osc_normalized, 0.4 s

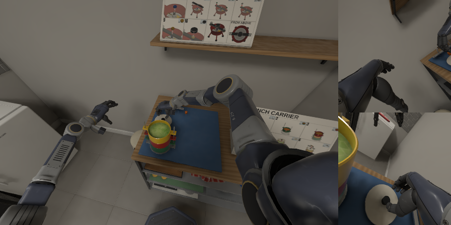R 671 -150 930, 8 9 -99, 65 75 12, 39, tips 15 20 124, 20 74 126, 4 74 126, -13 74 121, -27 76 110. L 698 149 1017, 50 -33 -80, -68 43 -60, 96, tips 15 12 123, 21 -106 124, 4 -106 125, -13 -107 122, -28 -104 102. Base. Camera 112 -23 1562, 66 -20 -73, -29 -96 0

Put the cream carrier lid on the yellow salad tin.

[0.005, -0.004, -0.190, 0.000, 0.000, 0.000, 0.18, 0.000, 0.000, 0.000, 0.000, 0.000, 0.000, 0.000, 0.000, 0.000, 0.000, 0.000, 0.000, 0.000, 0.000, 0.000, 0.000, 0.000, 0.000, 0.000, 0.000, 0.000, -1.00, 0.000, 0.000, 0.000, 0.000, 0.000, 0.000, 0.000, 0.000, 0.000, 0.000, 0.000, 0.000, 0.000, 0.000, 0.000, 0.000, 0.000, 0.000]
